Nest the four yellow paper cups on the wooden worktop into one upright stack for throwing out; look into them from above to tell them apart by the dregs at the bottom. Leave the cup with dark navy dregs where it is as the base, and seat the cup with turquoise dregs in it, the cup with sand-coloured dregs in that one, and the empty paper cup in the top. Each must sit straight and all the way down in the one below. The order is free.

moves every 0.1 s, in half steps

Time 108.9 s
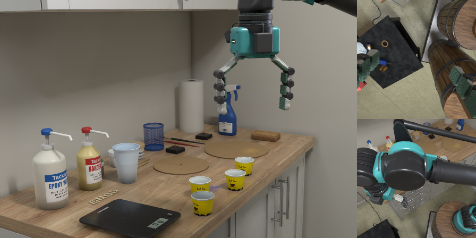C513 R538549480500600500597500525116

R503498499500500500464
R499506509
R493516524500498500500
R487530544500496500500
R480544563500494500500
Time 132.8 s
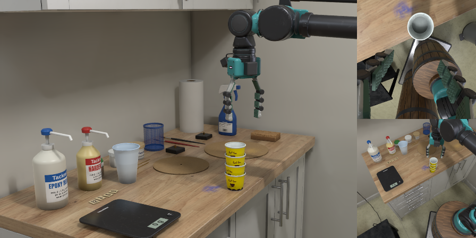C513 R547573588500600499592500538080

done
